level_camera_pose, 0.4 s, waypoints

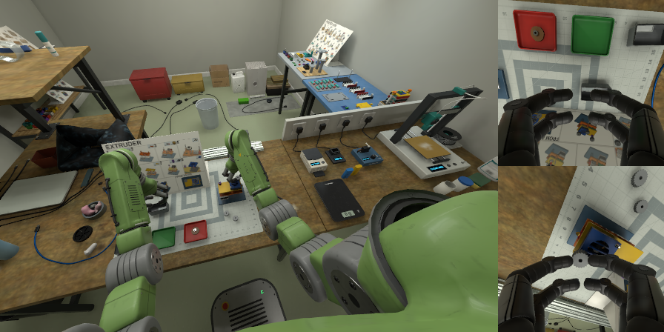R -65 678 490, -9 99 9, -74 -1 -67, 19, tips 18 -18 131, 18 17 131, -18 11 130, -18 -10 129. L -388 649 338, 3 100 1, -96 4 -27, 22, tips 18 19 131, 18 -19 131, -18 -19 131, -18 19 131. Base. Camera 789, 0 78 63, 100 0 0
R484670373491599509426499433019t500500500i500500500m500500500r500500500 L403662334503600501404504473022t500500500i500500500m500500500r500500500 B500500500

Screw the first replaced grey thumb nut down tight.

R488670374503599513403500525004t500505497i500493497m500498498r500501499 L403662335503600501404503473023
